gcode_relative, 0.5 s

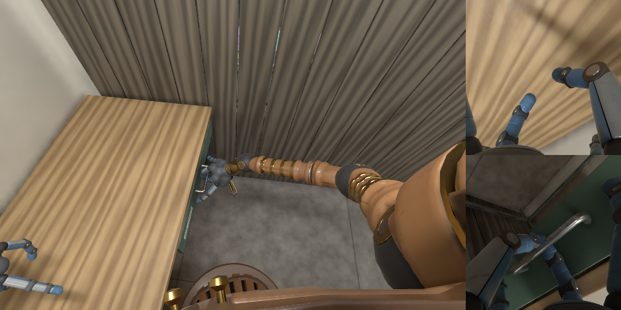R 634 -14 728, 27 65 -71, 28 65 71, 0, tips 0 -10 178, 115 0 177, 0 2 174, -124 0 174. L 343 556 997, 13 -6 -99, -79 60 -14, 44, tips 0 32 179, 146 0 157, 0 -32 179, -146 0 157. Base. Head -15 57. Camera 103 -15 1739, 52 -14 -84, -26 -97 0

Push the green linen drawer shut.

T1 G91 G1 X1.6 Y4.0 Z0.2 A0.0 B0.0 C0.0 S0.2
